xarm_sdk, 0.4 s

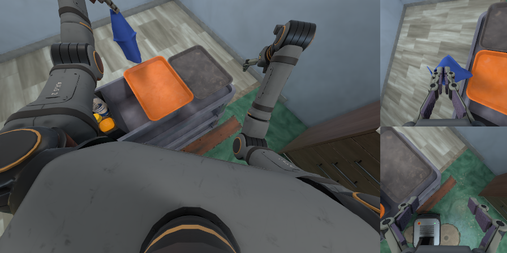R 583 -191 1102, 44 -5 -90, -1 -100 5, 106. L 741 498 1180, 58 5 -82, -43 -82 -36, 3. Camera 110 13 1526, 35 7 -93, 20 -98 0
right.set_servo_cartesian([583.2, -190.9, 1101.6, 176.5, -26.1, 0.9])
right.set_gripper_position(850)
left.set_servo_cartesian([740.6, 497.6, 1180.3, -156.1, -26.8, -39.1])
left.set_gripper_position(24)

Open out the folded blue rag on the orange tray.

right.set_servo_cartesian([583.2, -191.3, 1101.5, 176.6, -26.1, 0.8])
left.set_servo_cartesian([740.4, 495.5, 1180.7, -156.1, -26.7, -39.0])
left.set_gripper_position(26)
